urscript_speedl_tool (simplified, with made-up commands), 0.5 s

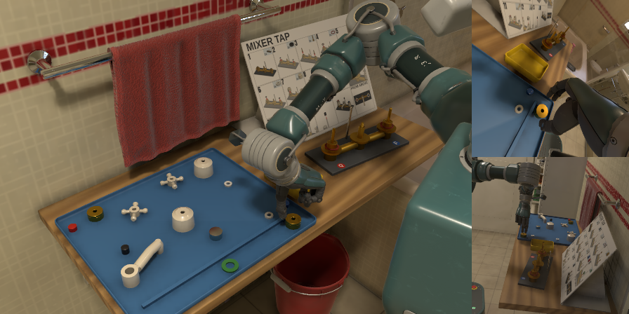R 128 644 740, 0 100 0, 74 -1 67, 50, tips 15 14 124, 24 79 125, 6 79 125, -10 40 66, -21 39 60. Base. Camera 698, 0 57 82, 100 -1 0

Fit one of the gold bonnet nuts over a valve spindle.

speedl(in_tool([-0.001, -0.002, 0.010, 0.00, 0.00, 0.00]), a=5)
rq_move(122)
set_thumb([0.000, 0.000, 0.000])
set_index([0.000, 0.000, 0.000])
set_middle([0.000, 0.000, 0.000])
set_ring([0.000, 0.000, 0.000])
set_little([0.000, 0.000, 0.000])
set_base([0.000, 0.000, 0.000])
